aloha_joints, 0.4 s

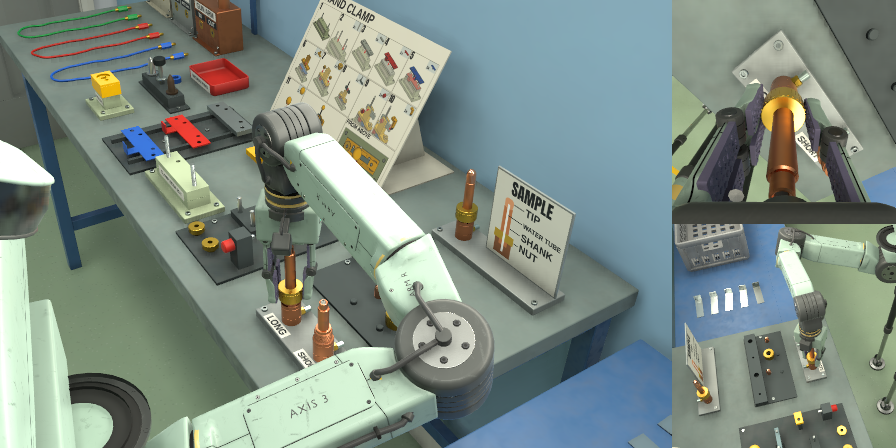R joints 9 103 -72 109 -71 101 -141, 522 326 940, 0 0 -100, 90 -43 0, 34. Torso joints 590. Base. Camera 283 -483 1633, 29 77 -57, 94 -35 1
[0.162, 1.804, -1.263, 1.906, -1.242, 1.770, -2.454, 0.28, 0.590, 0.000, 0.000, 0.000]

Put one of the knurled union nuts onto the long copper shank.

[0.192, 1.904, -1.333, 1.911, -1.177, 1.668, -1.730, 0.01, 0.591, 0.000, 0.000, 0.000]
